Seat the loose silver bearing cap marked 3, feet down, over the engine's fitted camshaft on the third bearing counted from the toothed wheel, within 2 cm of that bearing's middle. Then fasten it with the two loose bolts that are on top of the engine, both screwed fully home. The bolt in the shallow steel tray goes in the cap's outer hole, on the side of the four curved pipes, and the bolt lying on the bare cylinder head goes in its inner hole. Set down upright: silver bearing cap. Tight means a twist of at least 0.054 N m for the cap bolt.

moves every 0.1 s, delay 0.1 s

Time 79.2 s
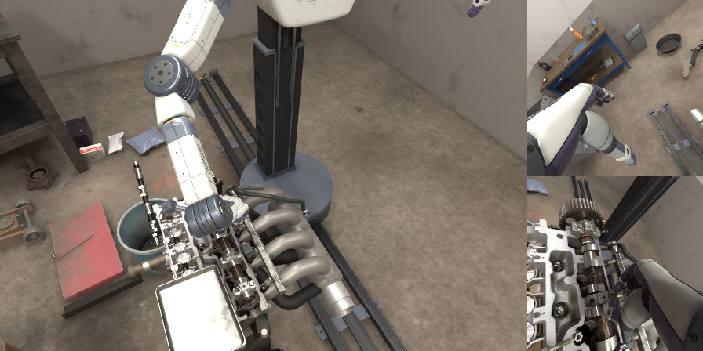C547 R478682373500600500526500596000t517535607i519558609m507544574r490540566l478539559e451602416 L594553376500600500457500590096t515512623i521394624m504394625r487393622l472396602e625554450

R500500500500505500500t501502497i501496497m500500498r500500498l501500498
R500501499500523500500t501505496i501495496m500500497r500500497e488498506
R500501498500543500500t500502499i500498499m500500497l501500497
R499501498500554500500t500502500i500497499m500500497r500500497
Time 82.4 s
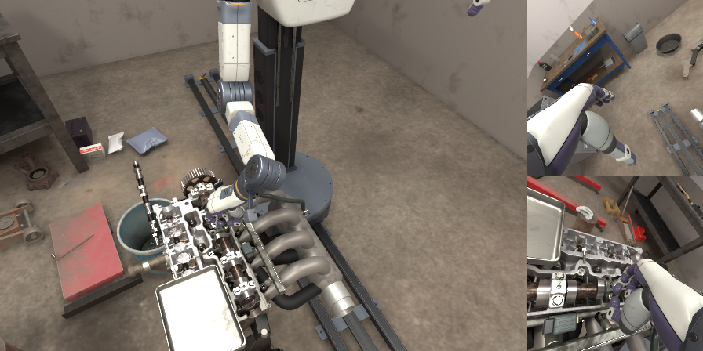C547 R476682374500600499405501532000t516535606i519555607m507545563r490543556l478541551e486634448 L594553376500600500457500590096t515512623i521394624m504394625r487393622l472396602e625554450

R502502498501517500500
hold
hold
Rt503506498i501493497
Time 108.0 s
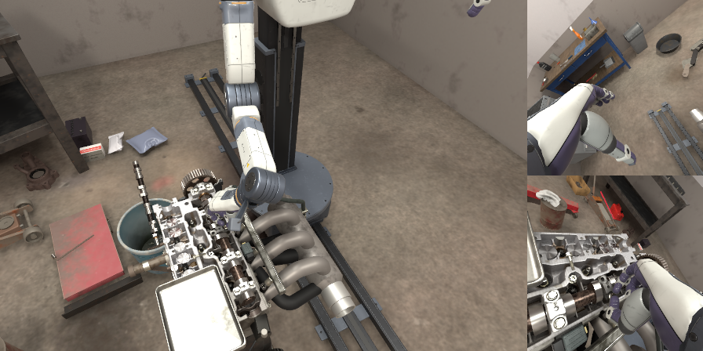C547 R477682374499600499411500546000t518536605i519556608m507545563r490543555l478542551e487633445 L594553376500600500457500590096t515512623i521394624m504394625r487393622l472396602e625554450

R501501499501500499500
Rt501505497i500494497
Rt500502499i500498499
Rt500499500i500501500
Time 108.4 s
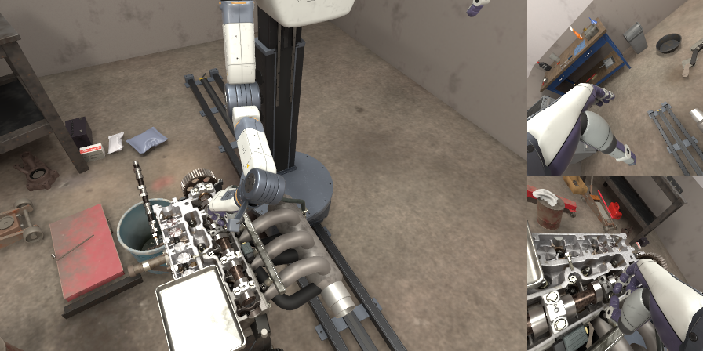C547 R477682374499600499411500546000t518535605i519556608m507545563r490543555l478542551e487633444 L594553376500600500457500590096t515512623i521394624m504394625r487393622l472396602e625554450

R501501499t500496502i500503500
Rt500494502i500505500
Rt500497500
hold
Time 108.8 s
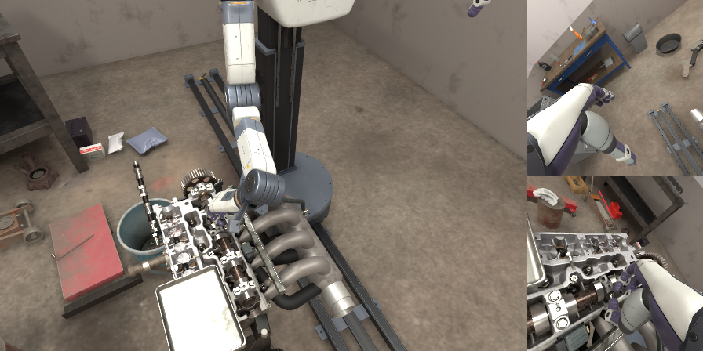C547 R477682374500600500411500546007t518531607i519560608m507545563r490543555l478542551e488633444 L594553376500600500457500590096t515512623i521394624m504394625r487393622l472396602e625554450

Ri500502500
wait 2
Ri500499500
hold
R500499500
R500494500
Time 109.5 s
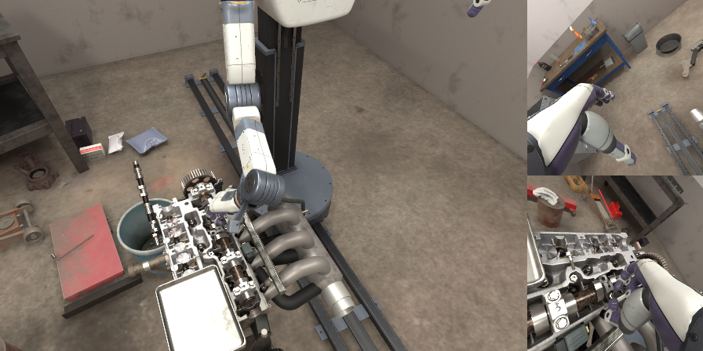C547 R477682374500600500411500546007t518531606i519561608m507545563r490543555l478542551e488633444 L594553376500600500457500590096t515512623i521394624m504394625r487393622l472396602e625554450

R499489500500499500500i500502500m500499503r500498502l500499502e505500502
R498490498500494500500i499502500m500500506r500499503l500499503e503501504
R498494497500488500500t500500501m500500506r500498507l501498506
R496498496500484500500m500500506l500499504
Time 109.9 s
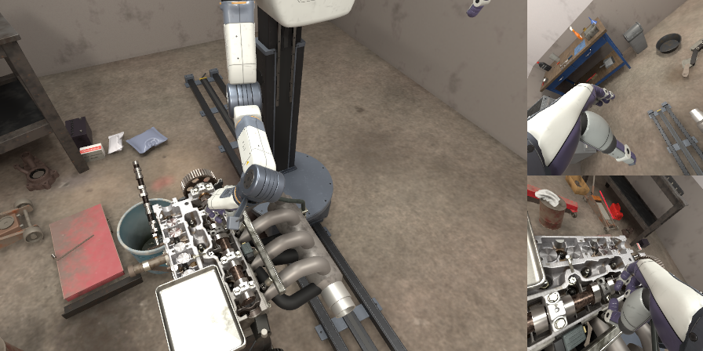C547 R476679373500600500409500541007t518531606i518562608m507545567r490542558l478541553e488633445 L594553376500600500457500590096t515512623i521394624m504394625r487393622l472396602e625554450

R495500494500481500500m500499505r500499503
R494500494500481500500m500499504r500500502l500500502
R495500495500481500500r500500502
R495499494500481500500
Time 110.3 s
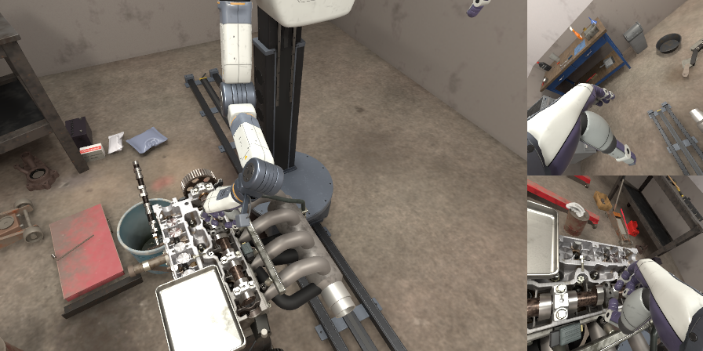C547 R474678371500600500401500516007t518531607i518563608m507544573r490541563l478540557e481634449 L594553376500600500457500590096t515512623i521394624m504394625r487393622l472396602e625554450

R496500494500481500500r500500502l501500501
R495500494500481500500m500500501r500500502l501500501
R495500495499481500500
R495500495499481500500l500499501
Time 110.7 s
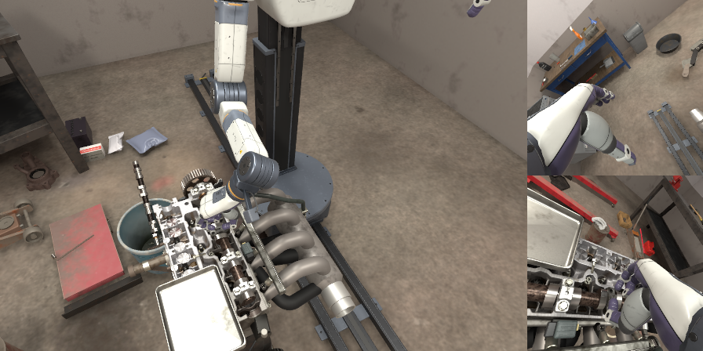C547 R472678368500600500401500484007t518531607i518563608m507543574r490541566l479540559e474635453 L594553376500600500457500590096t515512623i521394624m504394625r487393622l472396602e625554450

R495500495500481500500e477498507
R495500494500481500500
R495500494500481499500
R495500494500481499500
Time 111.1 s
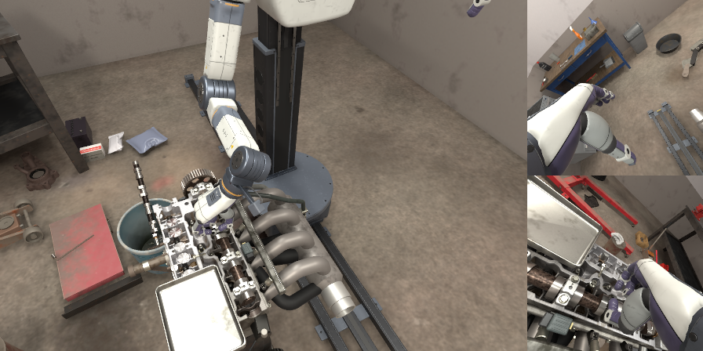C547 R470678366500600500408500461007t518531607i518563608m507543574r490541566l479539559e465634456 L594553376500600500457500590096t515512623i521394624m504394625r487393622l472396602e625554450

R495500494500481500500
R495500495499481500500
R495500494499481500500
R495500494500481500500
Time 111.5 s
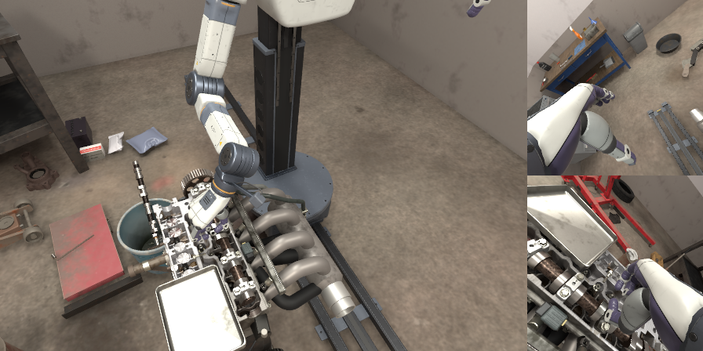C547 R468678364500600500422500437007t518531607i518563608m507543574r490541566l479539559e457632458 L594553376500600500457500590096t515512623i521394624m504394625r487393622l472396602e625554450

R495500495500481500500
R495500495500481499500
R494500494500481499500e475488501
R495499494499482499500e475487499
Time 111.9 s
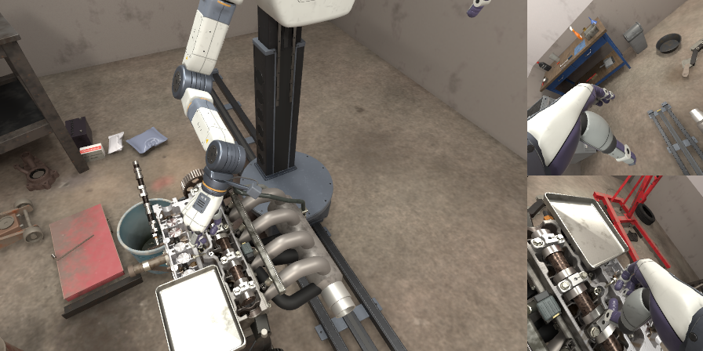C547 R466678362500600500442500418007t518531607i518563608m507543574r490541566l479539559e448628459 L594553376500600500457500590096t515512623i521394624m504394625r487393622l472396602e625554450

R495500495500481500500
R495500494500481500500
R494500494500481500500
R495499494499481499500
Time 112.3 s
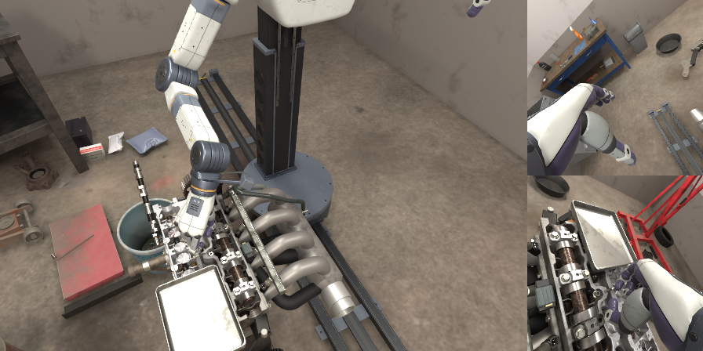C547 R464678359500600500467500406007t518531607i518563608m507543574r490541566l479539559e438622459 L594553376500600500457500590096t515512623i521394624m504394625r487393622l472396602e625554450

R495500495500481499500
R495500495500481500500
R495500494500481500500
R495500494500481500500
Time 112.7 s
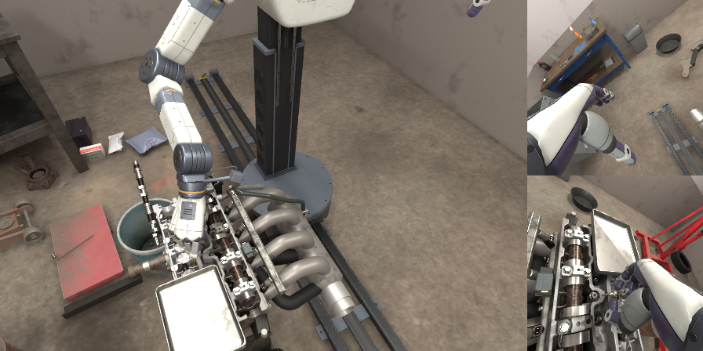C547 R462678357500600500494500400007t518531607i518563608m507543574r490541566l479539559e430615456 L594553376500600500457500590096t515512623i521394624m504394625r487393622l472396602e625554450

R495500494500481499500
R495500495500481499500
R495500495500482500500
R494500494500482500500
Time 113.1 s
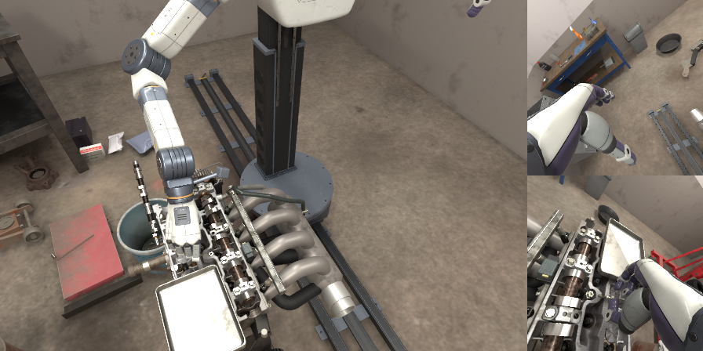C547 R460678355500600500521500402007t518531607i518563608m507543574r490541566l479539559e424606451 L594553376500600500457500590096t515512623i521394624m504394625r487393622l472396602e625554450

R493501494500483500500
R491503493500489499500
R490506494500495499500
R493505497500498500500
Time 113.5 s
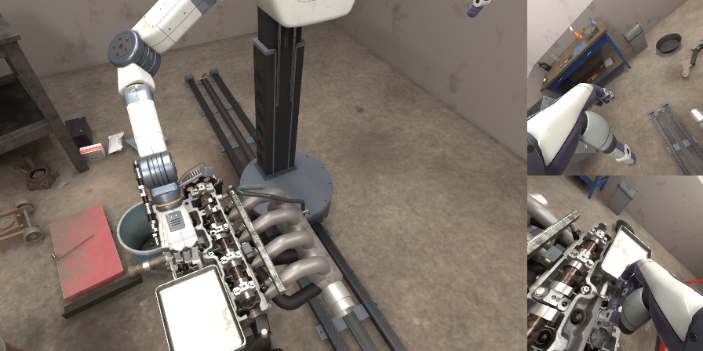C547 R457679352500600500540500408007t518531607i518563608m507543574r490541566l479539559e422601446 L594553376500600500457500590096t515512623i521394624m504394625r487393622l472396602e625554450

R498502499
hold
hold
R501504500
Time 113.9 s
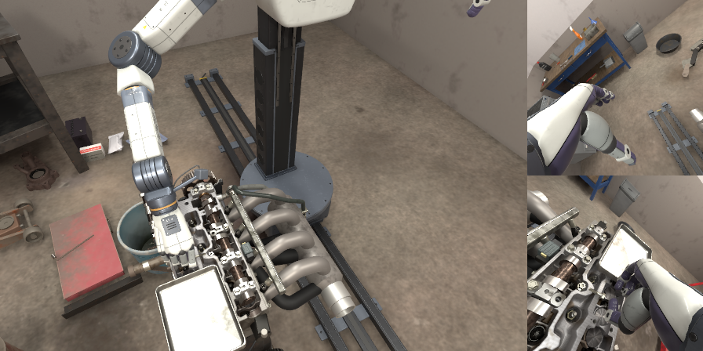C547 R455680352500600500541500409007t518531607i518563608m507543574r490541566l479539559e423601446 L594553376500600500457500590096t515512623i521394624m504394625r487393622l472396602e625554450

R503509501
R504514502
R504516502
R502514501
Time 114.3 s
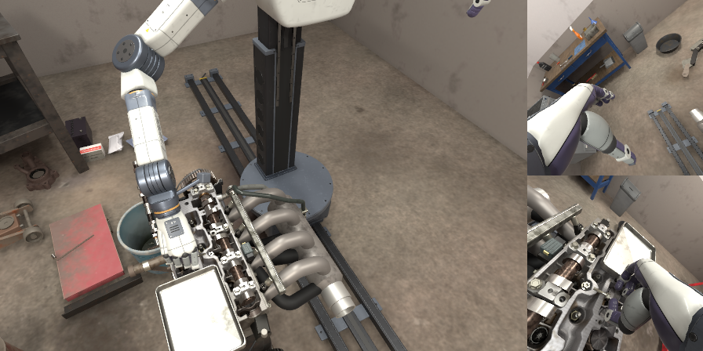C547 R457685352500600500541500409007t518531607i518563608m507543574r490541566l479539559e425604446 L594553376500600500457500590096t515512623i521394624m504394625r487393622l472396602e625554450

R501510500
R500506500
R500504500
R500502500
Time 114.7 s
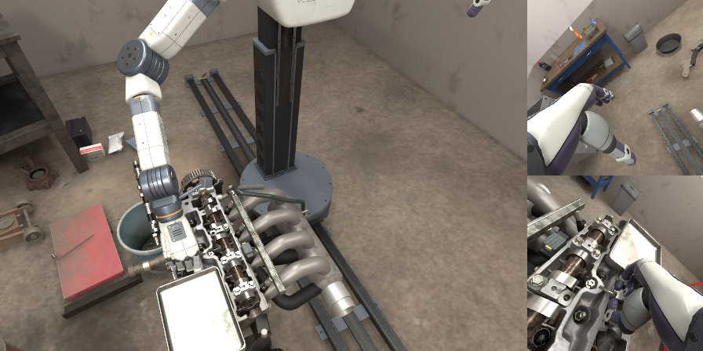C547 R457688352500600500541500409007t518531607i518563608m507543574r490541566l479539559e427606445 L594553376500600500457500590096t515512623i521394624m504394625r487393622l472396602e625554450

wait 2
Rt500505500i500495500
hold
Ri501495500
Ri501495500
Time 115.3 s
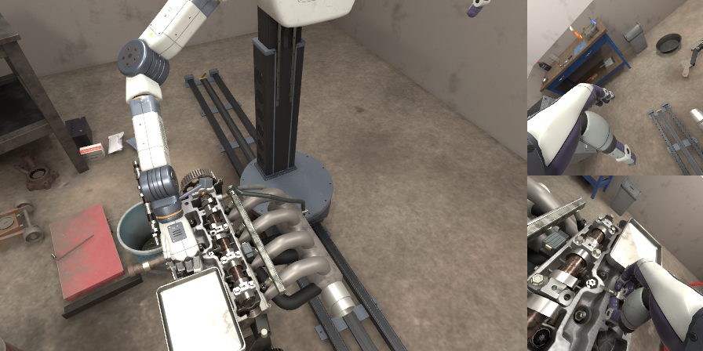C547 R457688352500600500541500409001t518535607i518559608m507543574r490541566l479539559e427606445 L594553376500600500457500590096t515512623i521394624m504394625r487393622l472396602e625554450

Rt500498499i500498499m500500499r500500499
Rm500500498r500500498l500501498
Rt500500499i500498499m500500497r500500497
Rt500502499
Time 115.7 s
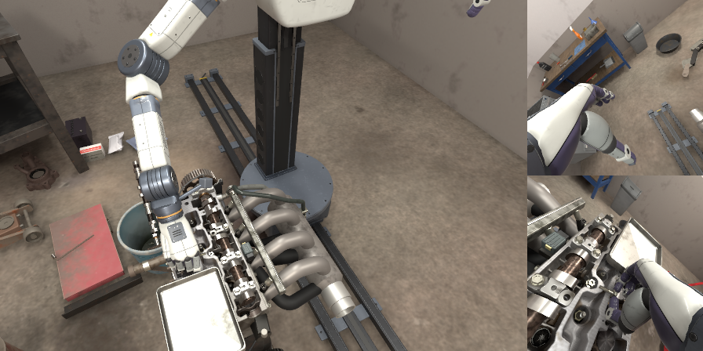C547 R457689352500600500541500409002t517534606i518558608m507544573r490541565l478539558e427606445 L594553376500600500457500590096t515512623i521394624m504394625r487393622l472396602e625554450

Rt500502500i500498499m500500498l501500499
R501499500
R500498500
R501495501499500502500
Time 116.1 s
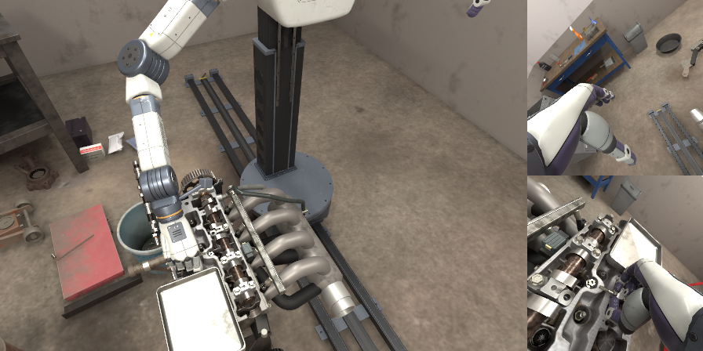C547 R457688352500600500541500409001t517534606i518557608m507544571r490540563l479540557e427606445 L594553376500600500457500590096t515512623i521394624m504394625r487393622l472396602e625554450

R501491503497500507500
R501489504494500512500
R501489505493500515500
R501490506492500517500
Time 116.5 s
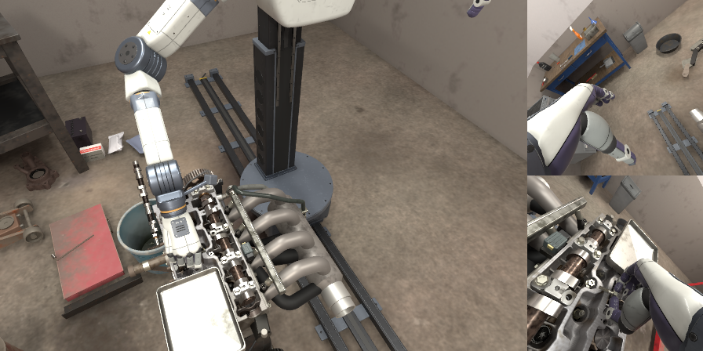C547 R457685353488599495541500409001t517534606i518557608m507544571r490540563l479540557e425606449 L594553376500600500457500590096t515512623i521394624m504394625r487393622l472396602e625554450

R502490506492500518500
R502492508492500518500
R502495511491500517500
R502499514491500517500
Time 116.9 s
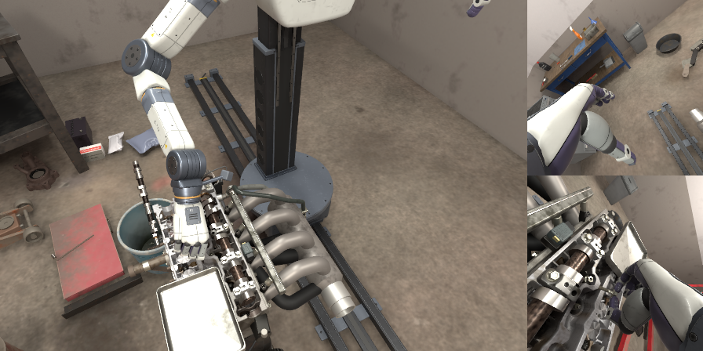C547 R457681356464592484541500409001t517534606i518557608m507544571r490540563l479540557e427612456 L594553376500600500457500590096t515512623i521394624m504394625r487393622l472396602e625554450

R503500515492500518500
R503500514493500517500
R504500514493500515500
R505500511495500511500
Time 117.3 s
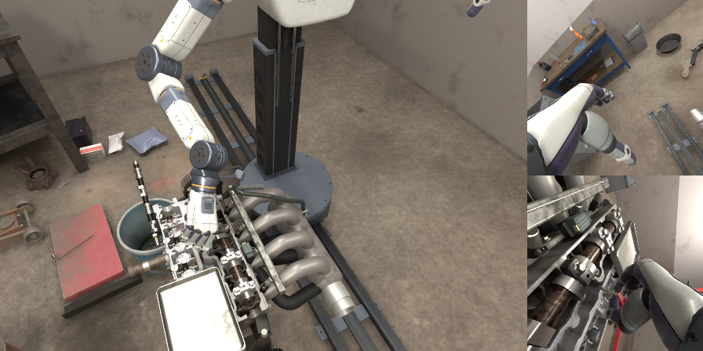C547 R457680362443578475540500409001t517534606i518557608m507544571r490540563l479540557e432619463 L594553376500600500457500590096t515512623i521394624m504394625r487393622l472396602e625554450

R507499507
R508499505499500502500
R508499504
R508500504
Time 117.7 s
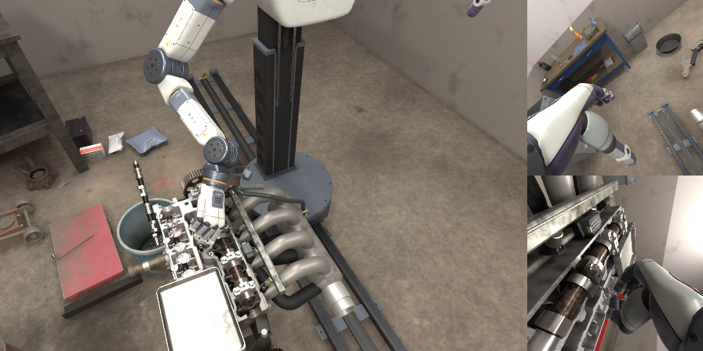C547 R460679365438573472540500409001t517534606i518557608m507544571r490540563l479540557e434621466 L594553376500600500457500590096t515512623i521394624m504394625r487393622l472396602e625554450

R508499503e501500499
R507499503
R504499502
R502500502
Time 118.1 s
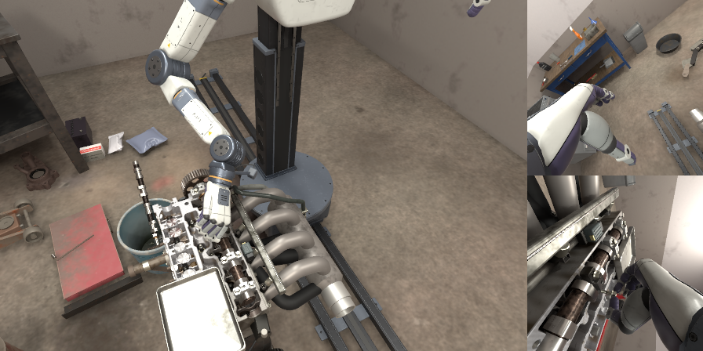C547 R463679366437573472540500409001t517534606i518557608m507544571r490540563l479540557e435621465 L594553376500600500457500590096t515512623i521394624m504394625r487393622l472396602e625554450

hold
hold
hold
R499498499
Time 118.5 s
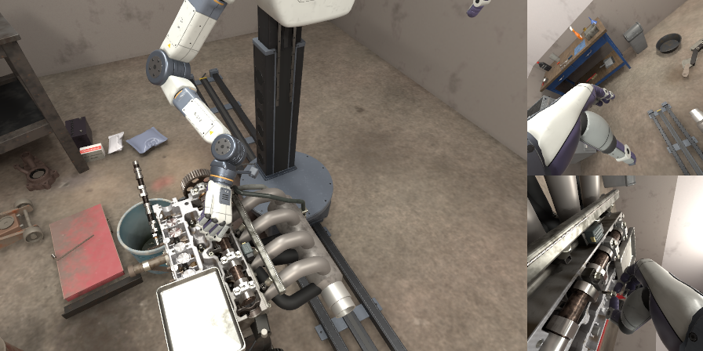C547 R463679366437573472540500409001t517534606i518557608m507544571r490540563l479540557e435622466 L594553376500600500457500590096t515512623i521394624m504394625r487393622l472396602e625554450

R497495498499500501500
R499492499498500504500
R503490501497500507500
R508493504
